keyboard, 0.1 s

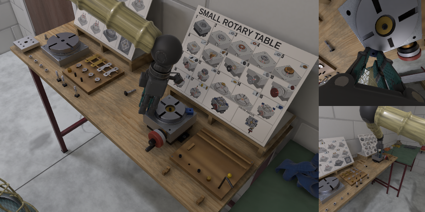R -39 686 668, -26 97 0, 0 0 -100, 20. Base. Camera 1650, 0 71 70, 100 0 0

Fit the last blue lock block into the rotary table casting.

> x20
